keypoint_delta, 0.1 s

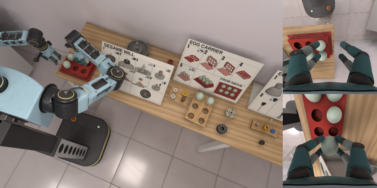R -346 1116 610, 0 100 -1, 36 1 93, 24, tips 18 -20 131, 19 20 131, -19 22 131, -19 -23 131. L -531 1093 605, 0 100 1, -90 -1 44, 49, tips 19 32 131, 19 -33 131, -19 -33 131, -19 33 131. Base. Camera 1235, 0 95 33, 100 0 0

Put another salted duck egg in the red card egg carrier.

R493527516506501517495500489t500505499i502492498m501488497r502509498 L483497500496501499503500493t500500500i500500500m500500500r500500500 B500500500
